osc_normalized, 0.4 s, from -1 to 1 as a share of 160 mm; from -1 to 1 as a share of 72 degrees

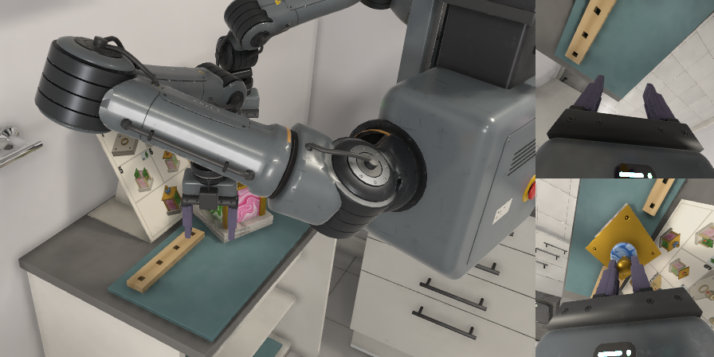R 502 11 213, 0 0 -100, 62 78 0, 24. L 353 205 159, 0 0 -100, -71 -71 0, 70. Camera -307 769 824, 58 -62 -53, -71 -70 6

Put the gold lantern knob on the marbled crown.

[0.000, 0.001, -0.055, 0.000, 0.000, 0.000, 0.99, 0.001, -0.001, -0.057, 0.000, 0.000, 0.000, -0.49]
